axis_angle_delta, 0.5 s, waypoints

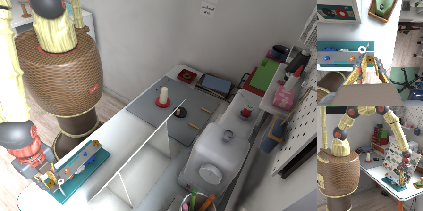R 398 -446 832, 0 -1 -100, -2 -100 1, 22. Base. Camera 821 -559 1542, -29 64 -71, 87 49 8

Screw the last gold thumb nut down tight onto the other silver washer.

position: 0.1 0.0 -0.1; rotation: 0.06 -0.06 -1.00 5.0; gripper: 3.7
base: 0.0 0.0 0.0
